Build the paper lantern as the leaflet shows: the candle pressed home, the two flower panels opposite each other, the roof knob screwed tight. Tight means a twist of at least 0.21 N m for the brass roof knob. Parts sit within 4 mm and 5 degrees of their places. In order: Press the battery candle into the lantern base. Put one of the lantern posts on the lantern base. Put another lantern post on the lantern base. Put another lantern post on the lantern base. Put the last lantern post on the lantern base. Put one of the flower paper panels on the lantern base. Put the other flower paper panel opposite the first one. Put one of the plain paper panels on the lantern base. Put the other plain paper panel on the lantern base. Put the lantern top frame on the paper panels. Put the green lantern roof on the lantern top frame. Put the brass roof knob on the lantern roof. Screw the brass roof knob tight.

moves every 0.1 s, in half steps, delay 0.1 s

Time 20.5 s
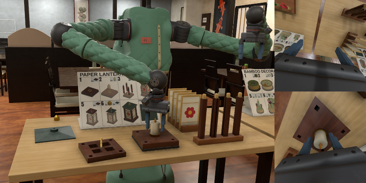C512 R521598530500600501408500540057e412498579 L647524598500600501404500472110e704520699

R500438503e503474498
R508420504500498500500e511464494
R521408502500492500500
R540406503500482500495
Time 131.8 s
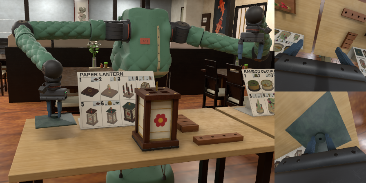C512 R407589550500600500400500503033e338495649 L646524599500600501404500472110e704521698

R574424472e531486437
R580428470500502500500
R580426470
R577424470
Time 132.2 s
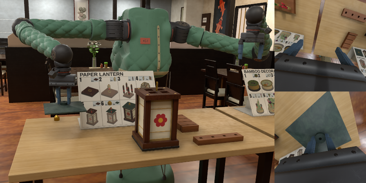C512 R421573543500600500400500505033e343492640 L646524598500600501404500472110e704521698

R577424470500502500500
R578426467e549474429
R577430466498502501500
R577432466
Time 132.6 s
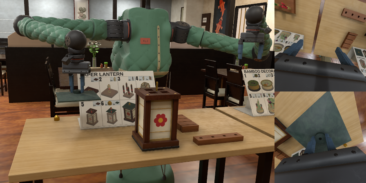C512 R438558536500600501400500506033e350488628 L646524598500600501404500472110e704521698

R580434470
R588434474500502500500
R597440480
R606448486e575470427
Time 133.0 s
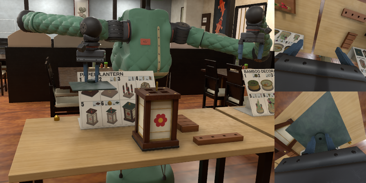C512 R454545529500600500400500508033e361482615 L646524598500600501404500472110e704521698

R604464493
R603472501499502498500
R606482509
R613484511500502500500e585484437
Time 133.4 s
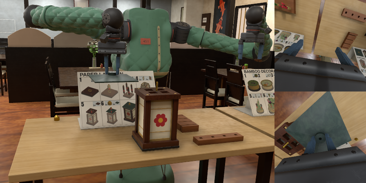C512 R476537527500600500400500509033e374477603 L646525598500600501404500472110e704521698

R614490513500502500500
R613492511
R610494511
R607492510500502500500e593492448
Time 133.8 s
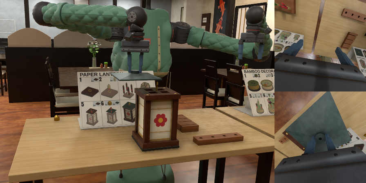C512 R500535529500600500401500510033e390474592 L646525598500600501404500472110e704521698

R587494510
R562496509
R531504505
R512506503
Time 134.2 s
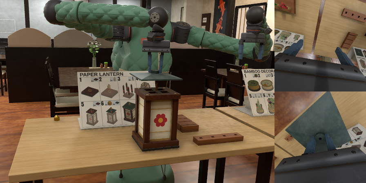C512 R519535530499600500401499511033e404473584 L647525598500600501404500472110e704521698

R501506502
R497502502
hold
hold
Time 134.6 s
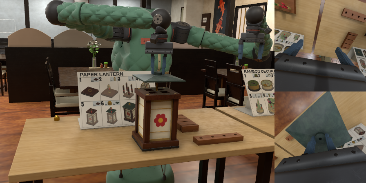C512 R521537530500600500401500511033e406473583 L646524598500600501404500472110e704521698

hold
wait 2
R494498502
R492498503
hold
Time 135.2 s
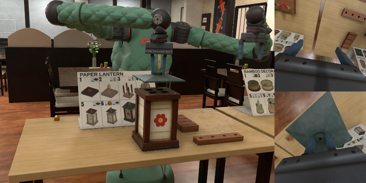C512 R521537530499600500401499511033e405473583 L647525599500600501404500472110e704521698

hold
hold
R498502501
R497508500500502497500
R497512500
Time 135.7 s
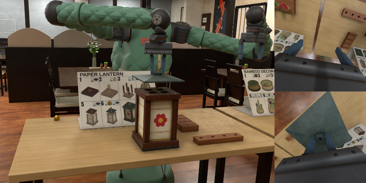C512 R521538531500600500401500511033e405474583 L647525599500600501404500472110e704521698

R497510502
R498510504
R498510501
R498508501
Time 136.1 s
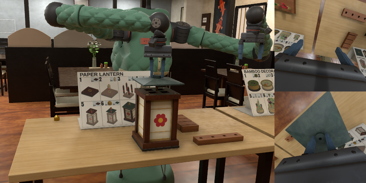C512 R520541531501600501401501512033e405475583 L646525598500600501404500472110e704521698

R498504501
R497500502
R497498502
hold
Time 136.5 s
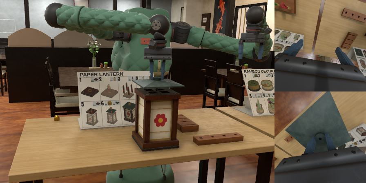C512 R521543530501600501401501512033e405476583 L647525598500600501404500472110e704521698

hold
R498506501
R498516501
R497524502
R497524502e514512492
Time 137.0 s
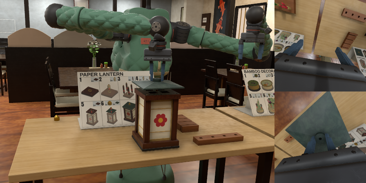C512 R521545530501600500401501512033e405477583 L647525599500600501404500472110e704521698

R497524502e512510493
R497518502
hold
R497500502
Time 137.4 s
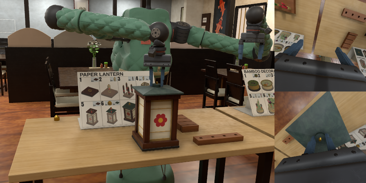C512 R520550531501600501401501512033e405479583 L646525599500600501404500472110e704521698

hold
hold
R498500501500500500522
hold
hold
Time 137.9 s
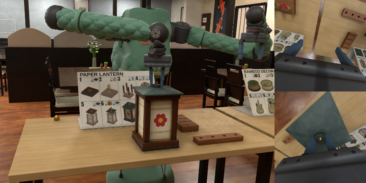C512 R520550531500600500401500512038e405479583 L647525599500600501404500472110e704521698

hold
R497490502
R497478502
R492460503
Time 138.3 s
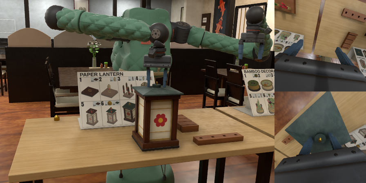C512 R520550531500600501401500512055e405479583 L646525598500600501404500472110e704521698

R484444505
R466448508
R444468512500498500500
R420492517
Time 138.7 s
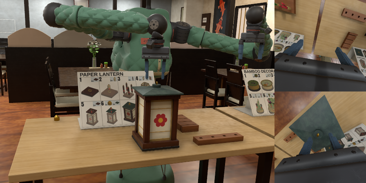C512 R517541531500600500401500512055e401476585 L647525599500600501404500472110e704521698

R401516521e435514536
R389528522e428516544
R388528523
R387530526500498500500
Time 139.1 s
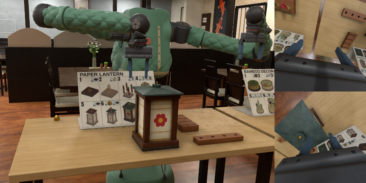C512 R498543535500600500401500511055e385477594 L646524599500600501404500472110e704521698

R391530528
R393528530
R398526531e438516558
R394526529e438512564
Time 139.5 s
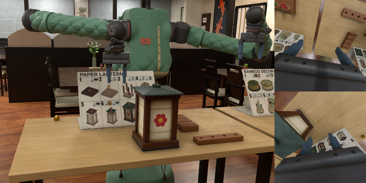C512 R475550540501600500401501510055e368483608 L646524599500600501404500472110e704521698

R390528527501498502500
R389528525
R392532525
R390534527
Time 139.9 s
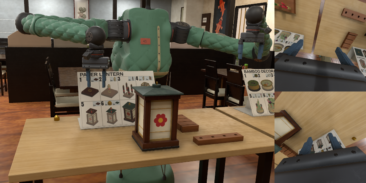C512 R452556546500600500400500509055e353486624 L646524599500600501404500472110e704521698

R396532527
R395530530498498501500
R392530533
R395534540
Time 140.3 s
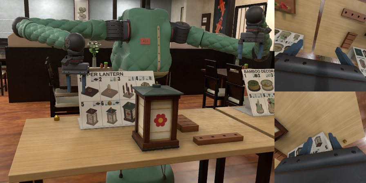C512 R429564551500600500400500509055e342491642 L646524598500600501404500472110e704521698

R405540546
R423546557500498500500
R435552573
R452554586
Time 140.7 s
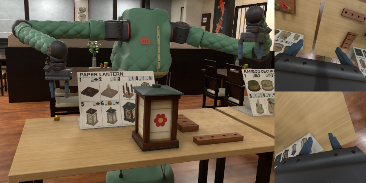C512 R409573560500600500400500508055e334494660 L646524598500600501404500472110e704521698

R461556596e480510574 Le494504489
R469556600e482508576
R474554599500498500500e486508572
R477554597e489502566
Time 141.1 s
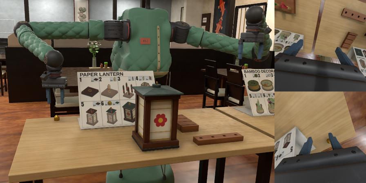C512 R400585579500600500400500507055e329496679 L646524598500600501404500472110e703521698

R480554590e493500558
R483550578e495496546
R487540557e497496527
R495528534e499496506
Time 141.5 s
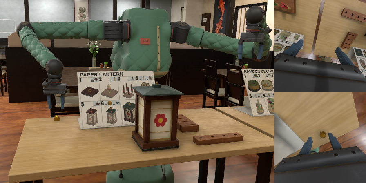C512 R395597598500600500400500506055e326496694 L646524598500600501404500472110e703521698

R498520517e501500492
R500508503e500502487
hold
hold
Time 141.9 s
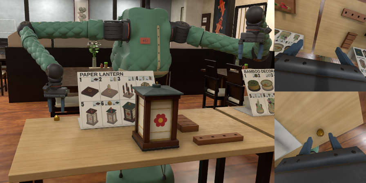C512 R394602602500600500400500506055e326496696 L646524598500600501404500472110e703521698

hold
hold
hold
hold
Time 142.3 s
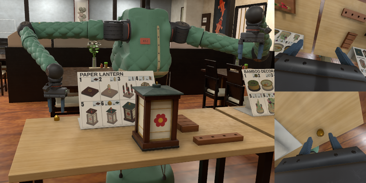C512 R394602602500600500400500506055e326496696 L646524598500600501404500472110e703521698

R504496502
R506496501
hold
hold
hold
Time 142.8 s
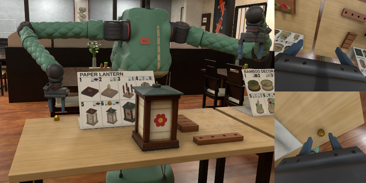C512 R395602602500600500400500506055e326496695 L646524598500600501404500472110e703521698

R500506503
R498518504
R500532503
R500540503
R500534503
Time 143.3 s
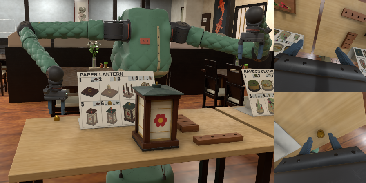C512 R394606602500600500400500506055e327495693 L646524598500600501404500472110e703521698

R500524503500498503500
R501510504
R502502503500500500500
R501496502
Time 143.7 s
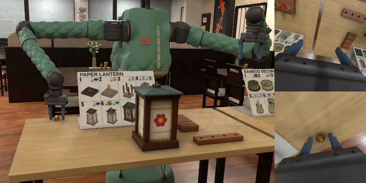C512 R394612602499600500400499506055e327495689 L646524598500600501404500472110e703521698

R501496502500500500460
R501496502500500500460
R501496502500500500460
R501496502498500501472
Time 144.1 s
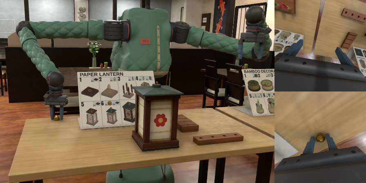C512 R394612602500600501400500506028e327495689 L646524598500600501404500472110e703521698

R501494502
R501484502
R501470502e499504508
R502452496e498504511
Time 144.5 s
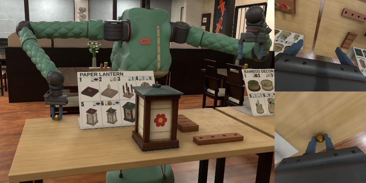C512 R394611602499600500400499506028e327495690 L646524598500600501404500472110e703521698

R506434485500498500500e499504506
R515424459500494500500e504504475
R522420436500490500500e506502448
R532426422500488500500e511502424
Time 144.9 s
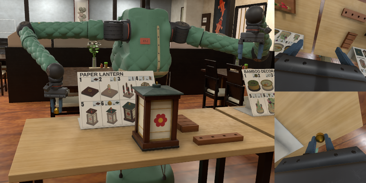C512 R396599598499600500400499504028e327496692 L646524599500600501404500472110e703521698

R536432418500488500500e514502415
R539430411500486500500
R537428413500486500500
R536422418500488500500
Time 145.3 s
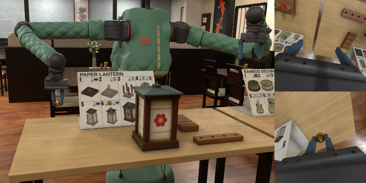C512 R402585580500600500400500495028e329496677 L646525598500600501404500472110e703521698

R538422424500488500500
R550432430498486501500
R564444438497486500500
R578450444499486498500
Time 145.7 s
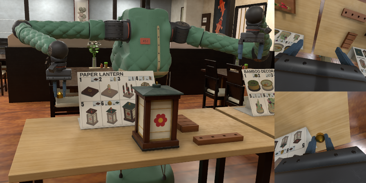C512 R411571563499600500401500485028e333494661 L646524598500600501404500472110e703521698

R589456456500486500500
R601460468500486500500e548478400 Le496504491
R604464475498486501500
R603468478498488501500
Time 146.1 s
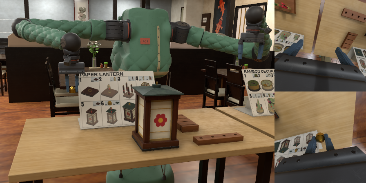C512 R429562553500600500403500475028e341491643 L646524598500600501404500472110e703521698

R605470480500488500500
R608468477500486497500
R607466476499486498500e572478406
R608466475500488500500e578472407
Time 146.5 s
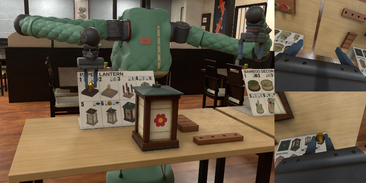C512 R451556548500600500406500466028e352487626 L646524598500600501404500472110e703521698

R610464473500488500500 Le498504494
R609466476500488500500
R607464476499488498500
R605470477499486498500
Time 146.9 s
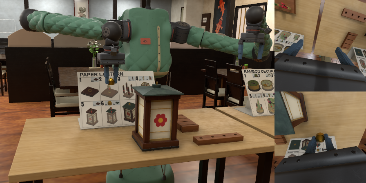C512 R474549541499600500409500457028e367481608 L646524598500600501404500472110e704521698

R608470475499486498500
R606470479500488500500
R606468481500488500500
R603466481497488500500e600482441
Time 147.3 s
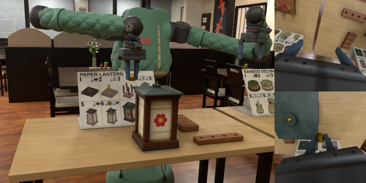C512 R497544536500600501414500449028e384478594 L646524598500600501404500472110e704521698

R593470481497488500500e595482450
R577478483499490498500
R554492489500494500500
R528502494499496498500
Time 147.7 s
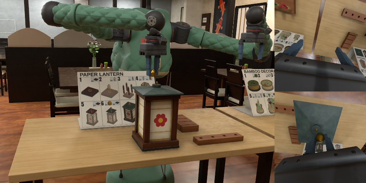C512 R517538532500600500419500442028e402474585 L647525598500600501404500472110e704521698

R509508498
R500508500
R498504501500500500500
hold
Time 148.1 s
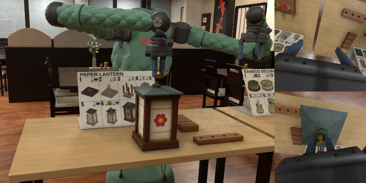C512 R521540531500600500420500440028e405475583 L646524599500600501404500472110e704521698

hold
hold
hold
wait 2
R496496501
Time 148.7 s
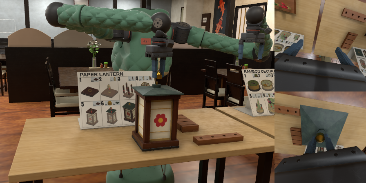C512 R521540531500600500420500440028e406475583 L647525599500600501404500472110e704521698

R494496502
hold
hold
R494504502
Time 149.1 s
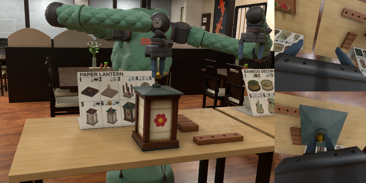C512 R521540531500600500420500440028e405475583 L646525598500600501404500472110e704521698

R491510502
R491510502
R495508504
R498508504
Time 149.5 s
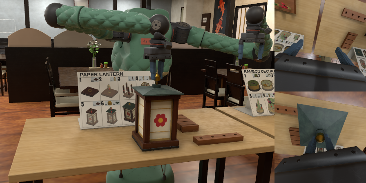C512 R520543531500600500420500440028e404476583 L646525598500600501404500472110e704521698

R500508503
R498506501
R498504501
R497502502
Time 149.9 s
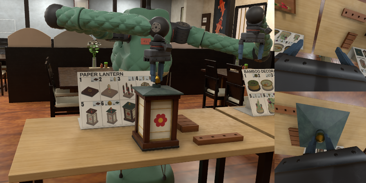C512 R520545531500600500420500440028e404477583 L647525598500600501404500472110e704521698

hold
hold
hold
R498500501
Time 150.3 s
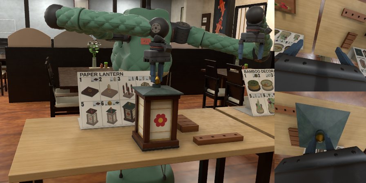C512 R520545531500600500420500440027e404478583 L646525598500600501404500472110e704521698

R498502501500508500500
R498502501500544500500
R497500500502582499500e517496492
R497500500502604499500
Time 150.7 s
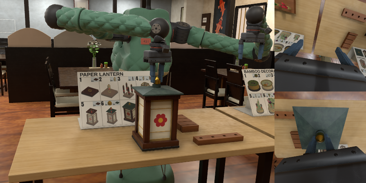C512 R520546531500600499409499459027e405478583 L647524599500600501404500472110e704521698

R497500502502606499500
R497498502500608500500
R496498501500606500500e515496494
R496498501502608499500
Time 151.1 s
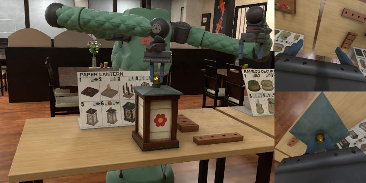C512 R520546531499600500406499534027e405476583 L647525599500600501404500472110e704521698

R497498502500608500500
R497498502500608500500e517498492
R497498502500608500500
R496500501500606500500
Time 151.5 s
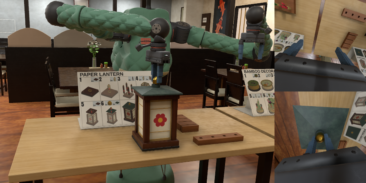C512 R520546531500600500458499591027e405474583 L647524598500600501404500472110e704521698

R496500501500604500500e515498494
R497500502500608500500
R497500502500608500500
R497500502500606500500e515498494
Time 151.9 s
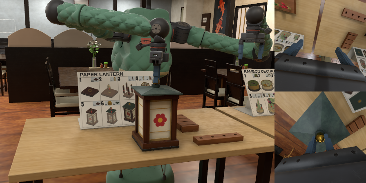C512 R520546530500600500534500594027e406473583 L647525599500600501404500472110e704521698

R497500502501606502500
R497500502501608502500
R497500502500608500500e515496494
R497500502500608500500
